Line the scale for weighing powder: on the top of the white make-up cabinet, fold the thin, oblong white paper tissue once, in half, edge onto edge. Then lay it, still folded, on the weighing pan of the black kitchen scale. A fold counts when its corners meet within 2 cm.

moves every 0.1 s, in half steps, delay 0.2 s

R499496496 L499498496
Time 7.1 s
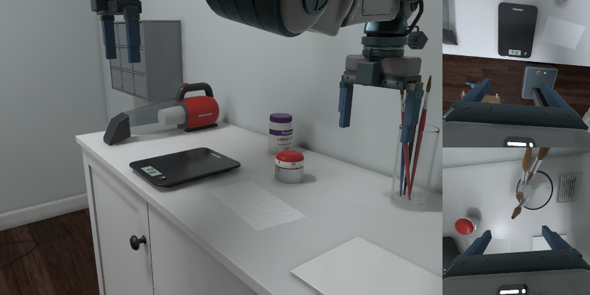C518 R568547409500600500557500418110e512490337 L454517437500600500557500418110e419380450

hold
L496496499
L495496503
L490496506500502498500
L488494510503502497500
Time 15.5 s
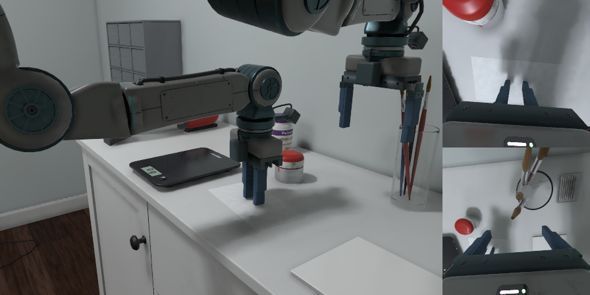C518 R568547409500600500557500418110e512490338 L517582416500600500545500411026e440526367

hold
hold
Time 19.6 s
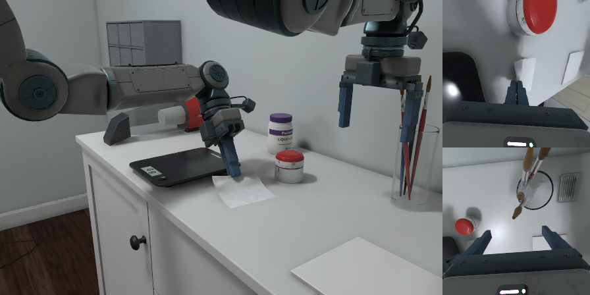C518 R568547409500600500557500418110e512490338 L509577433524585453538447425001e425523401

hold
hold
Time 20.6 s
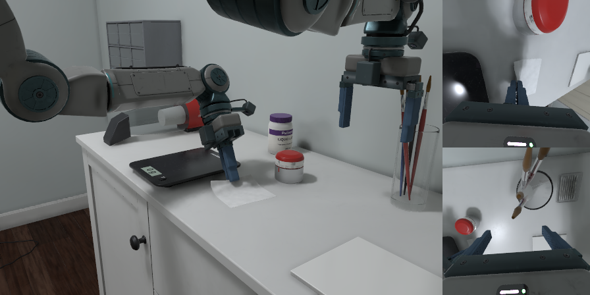C518 R568547409500600500557500418110e512490338 L508579433523587455539450423001e426523400

hold
hold
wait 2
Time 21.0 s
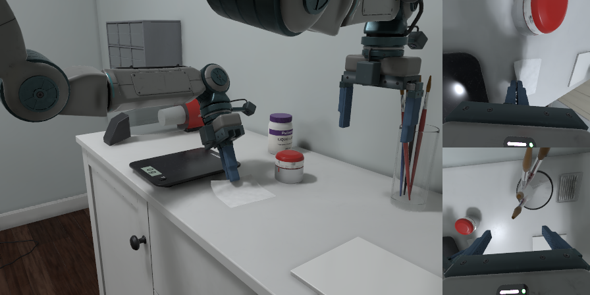C518 R568547409500600500557500418110e512490338 L508579433523587455539450423001e426523400

hold
hold
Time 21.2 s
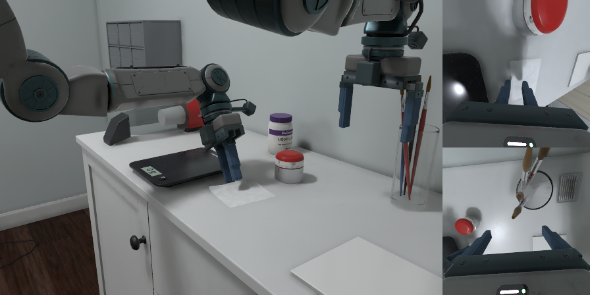C518 R568547409500600500557500418110e512490338 L508579433523587455539450423025e426523400

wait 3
L498496498504500501500
L498488500513500507500
L496480501526500514500
L495474503535500518500
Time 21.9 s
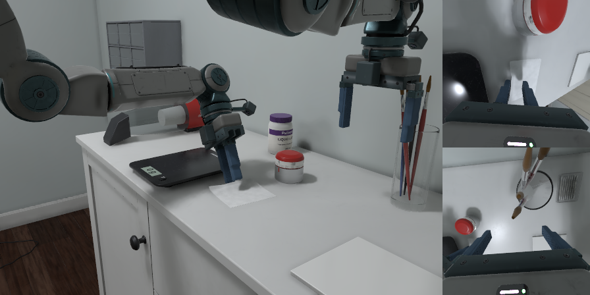C518 R568547409500600500557500418110e512490338 L508579434523587456539450423025e426523400

L495476503540500521500
L497480503542500522500
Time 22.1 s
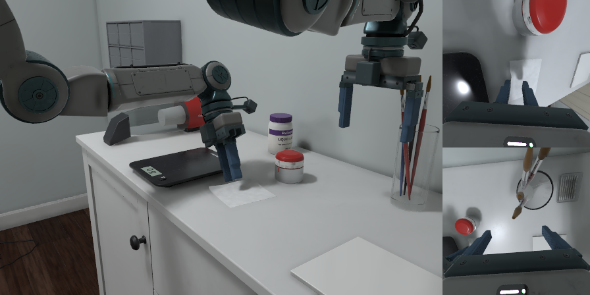C518 R568547409500600500557500418110e512490338 L508579434521588458540453421025e426524399

L497484503544500522500
L498486502544500522500
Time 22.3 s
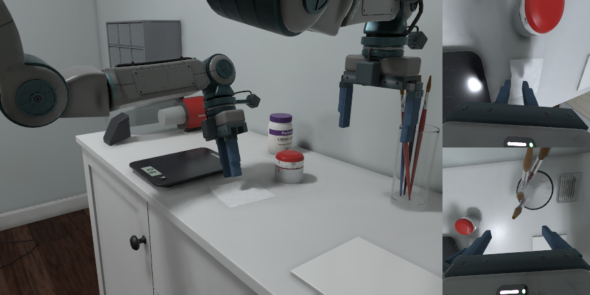C518 R568547409500600500557500418110e512490338 L508576434516594470543466416025e427525395

L498490500542498522500
L498492500531498515500
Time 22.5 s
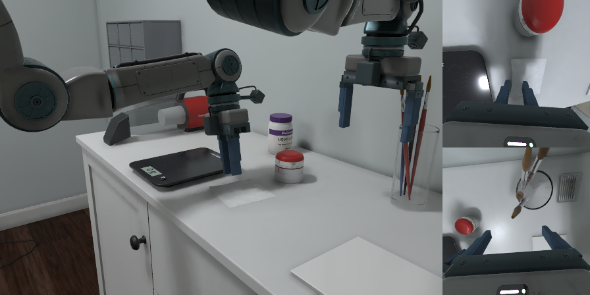C518 R568547409500600500557500418110e512490338 L508575435510598481544478413025e429525391

hold
L498494500507500504500
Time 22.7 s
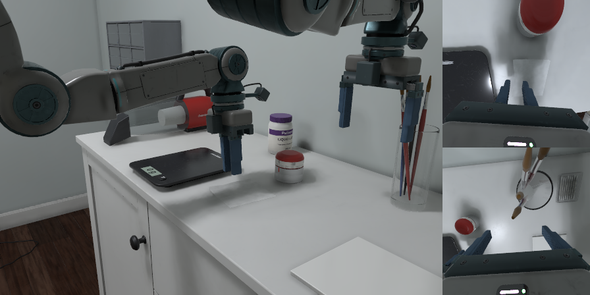C518 R568547409500600500557500418110e512490338 L508574435504600492545491411025e431526386

hold
hold
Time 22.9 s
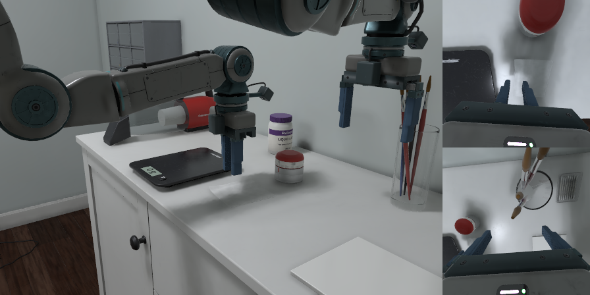C518 R568547409500600500557500418110e512490338 L507574435501600499546499411025e433527383

hold
L501520496
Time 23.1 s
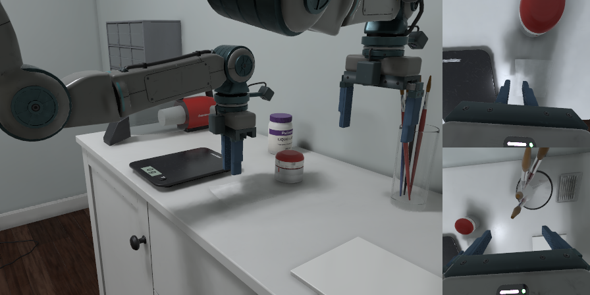C518 R568547409500600500557500418110e512490338 L507574435500600500546500411025e433527383

L501540496
L498552498
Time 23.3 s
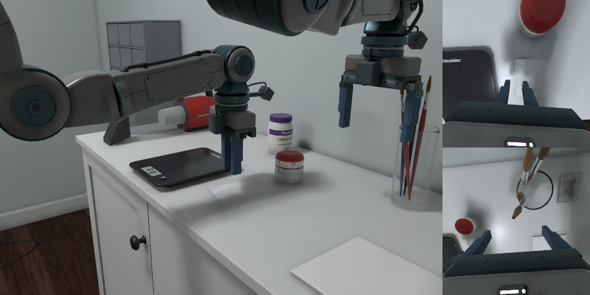C518 R568547409500600500557500418110e512490338 L507574435500600500546500411025e433527383

L498546498
L498530500
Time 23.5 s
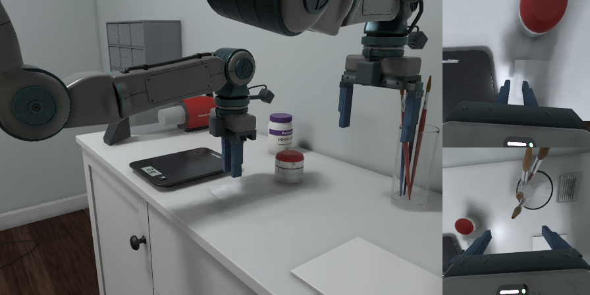C518 R568547409500600500557500418110e512490338 L507577435500600500546500411025e433527383

hold
hold
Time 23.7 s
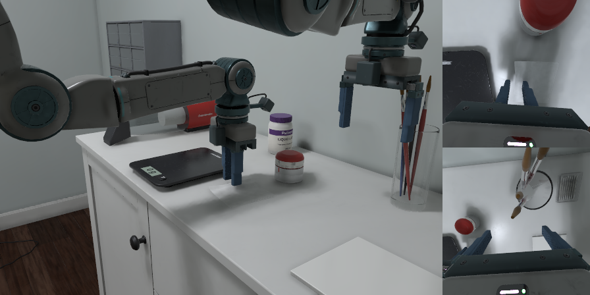C518 R568547409500600500557500418110e512490338 L507581435500600500546500411025e433527383

hold
hold
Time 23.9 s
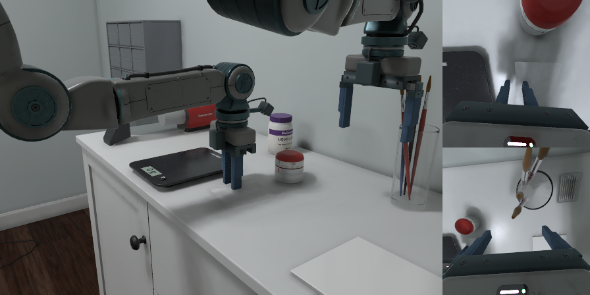C518 R568547409500600500557500418110e512490338 L507582435500600500546500411026e433527383

L498504498500500500474
hold
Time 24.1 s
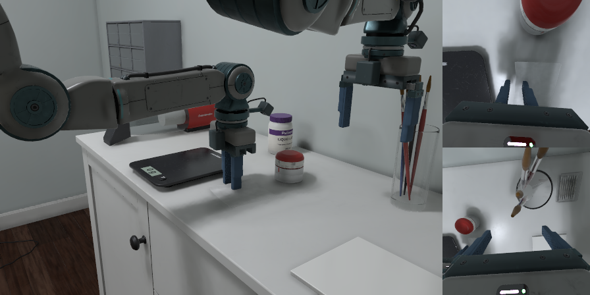C518 R568547409500600500557500418110e512489338 L507582435501600500546500411025e433527383

hold
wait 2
L498504498502500502500
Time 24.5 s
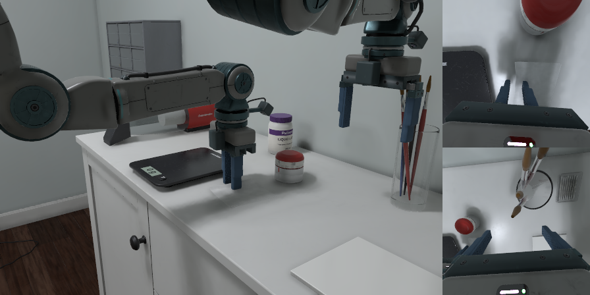C518 R568547409500600500557500418110e512489338 L507582435501600500546499411025e433527383

hold
hold
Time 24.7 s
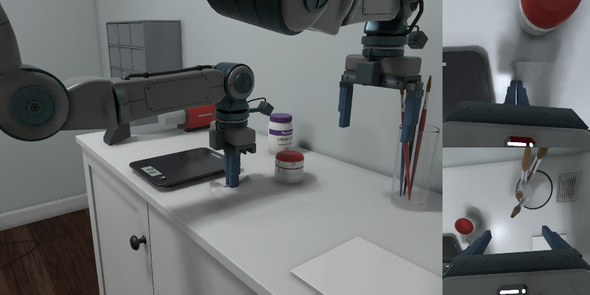C518 R568547409500600500557500418110e512489338 L508582435501600500546499411002e433527383

hold
hold
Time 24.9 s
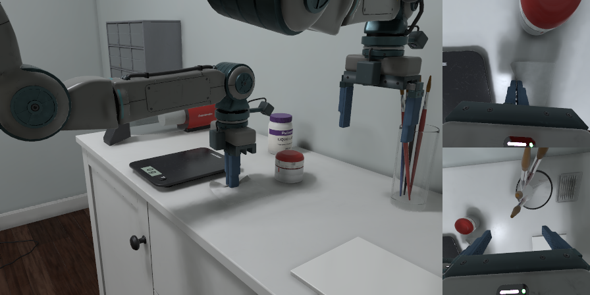C518 R568547409500600500557500418110e512489338 L508582435500600500546500411002e433527383

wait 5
L495484505493500496500
L489464512485498493500
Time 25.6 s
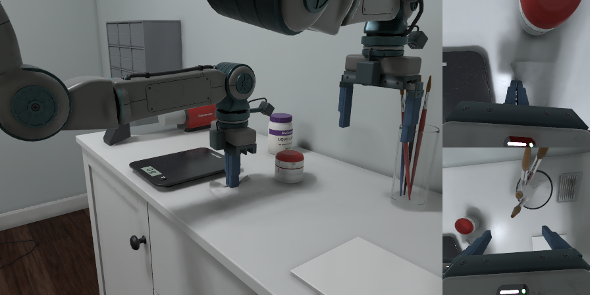C518 R568547409500600500557500418110e512489338 L508582435500600500546500411002e433527383

L480440524476496486500
L472424535471492483500
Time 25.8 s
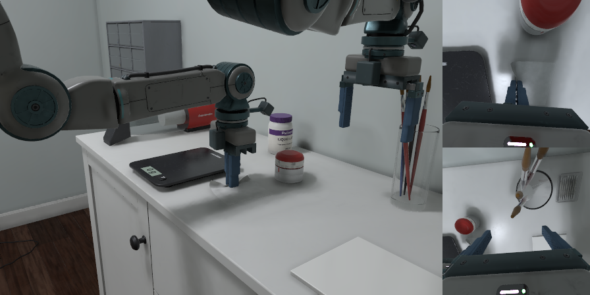C518 R568547409500600500557500418110e512489338 L507582435501600499546499411002e433527383

L461420538466490480500
L452422540462488477500
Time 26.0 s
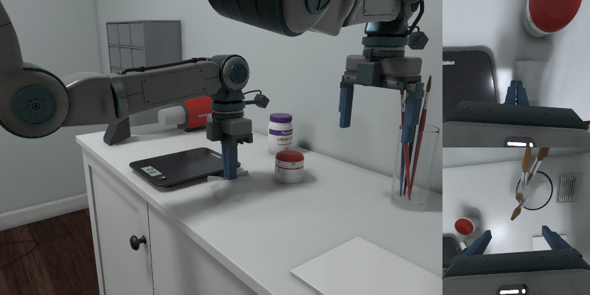C518 R568547409500600500557500418110e512490338 L506577437504600493547491412002e431526387

L445434545460486477500
L440450550462486477500
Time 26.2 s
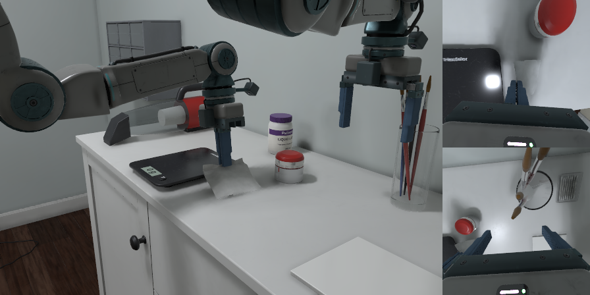C518 R568547409500600500557500418110e512490338 L503571441510598484549481415002e427526393

L435472561469490481500
L435492569477492485500
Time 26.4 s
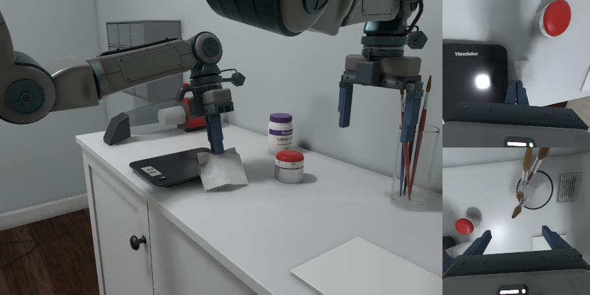C518 R568547409500600500557500418110e512490338 L499566444517595474550469419002e420524401

L438508576482494488500
L440518575486496489500
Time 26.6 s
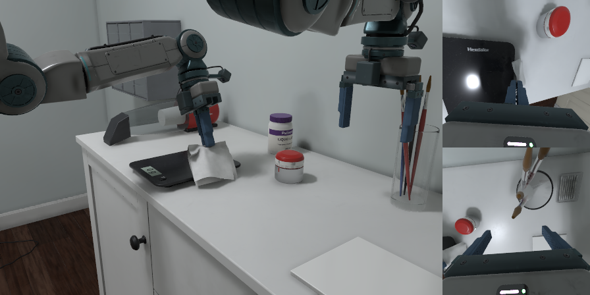C518 R568547409500600500557500418110e512490338 L494564449522592467550460424002e413522408

L447530572490498492500
L451540563
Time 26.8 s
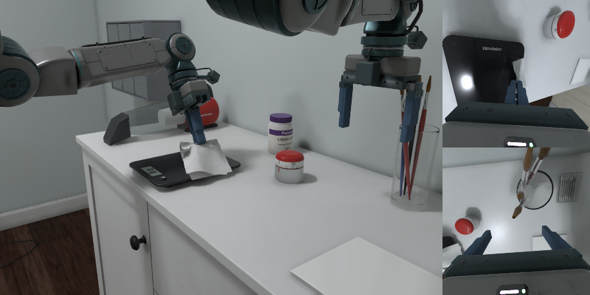C518 R568547409500600500557500418110e512490338 L489565455526589462550454426002e408519414

L462544549
L472540535
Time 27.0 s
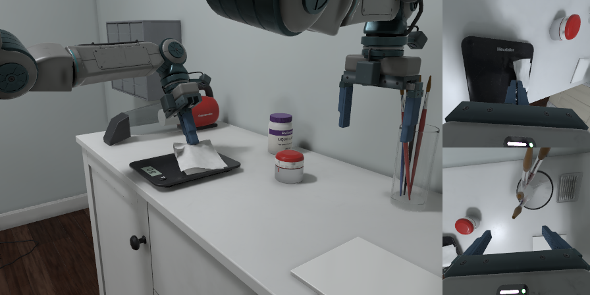C518 R568547409500600500557500418110e512490338 L486567460528587460549452428002e406516418

L485526519
L492514508
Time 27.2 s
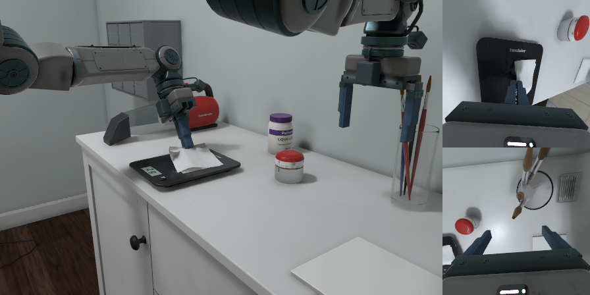C518 R568547409500600500557500418110e512490338 L483571465529587459549450429002e405515421

hold
hold
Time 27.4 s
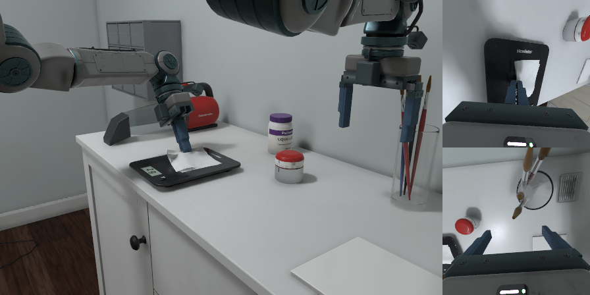C518 R568547409500600500557500418110e512490338 L481574467529587459549450429002e406514422

hold
hold
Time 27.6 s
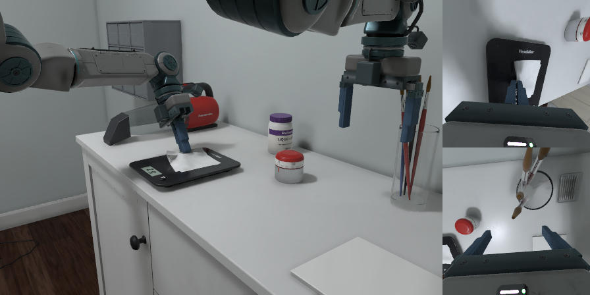C518 R568547409500600500557500418110e512490338 L481575467529587459549450428002e406514422

hold
hold
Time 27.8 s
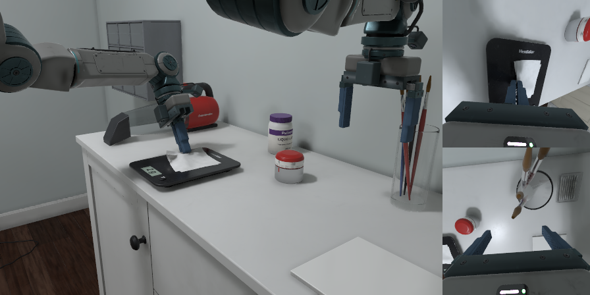C518 R568547409500600500557500418110e512490338 L481575467529587459549450428002e406514422

hold
L499496496500500500519
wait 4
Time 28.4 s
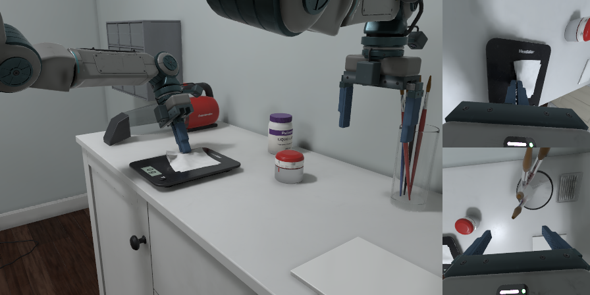C518 R568547409500600500557500418110e512490338 L481575467529587459549450428002e406514422

hold
hold
